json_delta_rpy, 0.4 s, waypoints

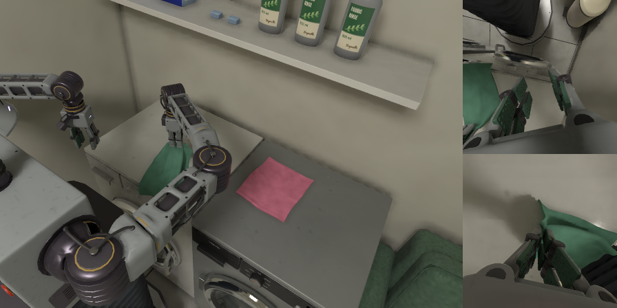R 618 67 942, -2 0 -100, -87 -50 2, 5. L 365 268 1019, 0 0 -100, -50 87 0, 44. Camera -50 -569 1788, 62 35 -70, 55 -83 7

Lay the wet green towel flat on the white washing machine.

{"right": {"position": {"x": 50.8, "y": 29.1, "z": -38.8}, "rotation": {"roll": 0.6, "pitch": -1.7, "yaw": 0.0}, "grip": 0.03}}
